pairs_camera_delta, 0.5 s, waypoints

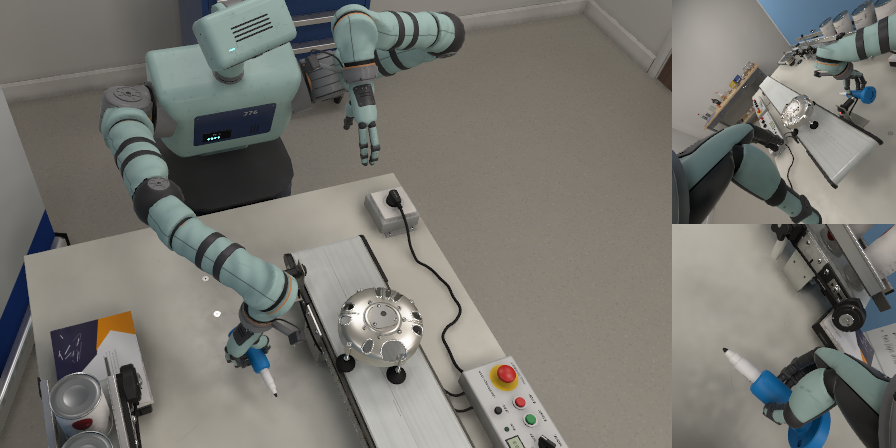R -151 244 1221, 21 45 87, -87 49 -5, 25, tips 13 20 104, 18 57 105, 3 58 105. L 39 -153 1229, -10 64 76, -37 -73 57, 81, tips 13 10 103, 18 -89 104, 3 -90 105. Camera 1166, 10 -65 -76

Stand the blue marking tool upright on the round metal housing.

R: position x=+23 y=-84 z=-100 rotation rx=-13.0 ry=+10.9 rz=-28.0 grip=-15 thumb thumb_x=+2 thumb_y=+23 thumb_z=-7 index index_x=-1 index_y=-15 index_z=-5 middle middle_x=+0 middle_y=-9 middle_z=-3 | L: position x=+0 y=+1 z=+0
